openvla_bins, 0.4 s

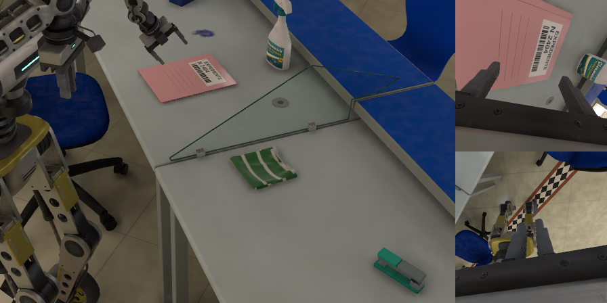R -328 -129 1395, -4 77 64, -23 62 -75, 15. L -190 -347 2342, 47 50 73, 76 -65 -5, 95. Camera 1346, 4 -77 -63

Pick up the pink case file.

128 128 128 128 128 128 35 127 166 158 128 126 129 80
